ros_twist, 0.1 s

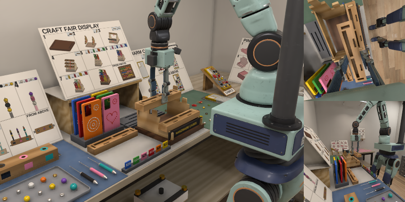R 433 0 182, 1 0 -100, -100 -1 -1, 44. Base. Camera -320 854 575, 64 -69 -34, -73 -68 0

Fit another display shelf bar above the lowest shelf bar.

twist: {linear: {x: 0.028, y: -0.196, z: -0.024}, angular: {x: 0.00, y: 0.00, z: 0.00}}
gripper: {position: 0.035}
cmd_vel: {linear: {x: 0.000, y: 0.000}, angular: {z: 0.00}}
